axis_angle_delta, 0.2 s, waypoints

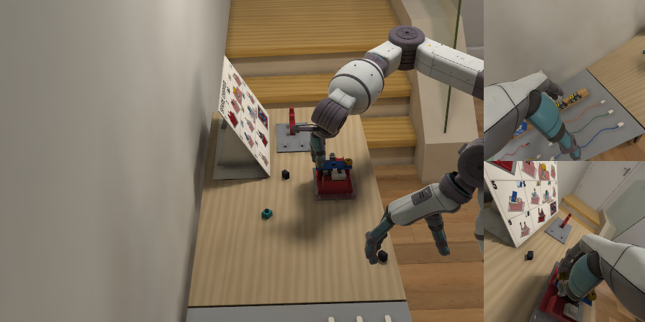R 738 -307 96, 0 0 -100, 1 -100 0, 16, tips 20 36 152, 34 73 155, 8 72 155. L 614 432 350, 0 0 -100, -100 0 0, 119, tips 21 14 152, 30 -130 154, 6 -130 154. Base. Camera 872 1468 1257, 5 -84 -54, -100 -2 -7

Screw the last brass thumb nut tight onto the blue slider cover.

right position: -0.2 0.1 -0.1; rotation: 0.37 0.81 -0.46 0.1; gripper: 1.8; thumb: 0.0 -0.1 0.0; index: 0.0 0.0 0.0; middle: 0.0 0.1 0.0
left position: 0.0 0.0 0.0
base: 0.0 0.0 0.0
